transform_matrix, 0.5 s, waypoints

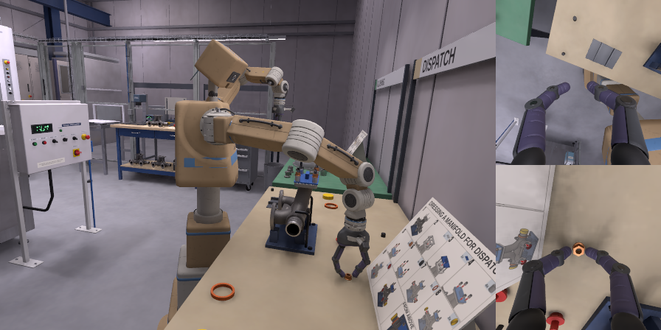R 414 -479 20, 0 0 -100, -99 15 0, 21, tips 0 -19 146, 0 19 147. L 375 319 353, 0 0 -100, 0 -100 0, 26, tips 0 22 146, 0 -21 147. Base. Camera -31 -1230 523, 16 96 -22, 99 -15 4
right matrix: -0.146 -0.989 -0.003 0.414 -0.989 0.146 0.000 -0.479 0.000 0.003 -1.000 0.020; gripper: 0.021; thumb: 0.000 -0.019 0.146; index: 0.000 0.019 0.147
left matrix: 1.000 0.002 -0.002 0.375 0.002 -1.000 0.003 0.319 -0.002 -0.003 -1.000 0.353; gripper: 0.026; thumb: 0.000 0.022 0.146; index: 0.000 -0.021 0.147
base: 0.000 0.000 0.000

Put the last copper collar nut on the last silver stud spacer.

right matrix: -0.147 -0.989 0.000 0.414 -0.989 0.147 0.000 -0.480 0.000 0.000 -1.000 0.017; gripper: 0.000; thumb: 0.000 -0.010 0.144; index: 0.000 0.006 0.144
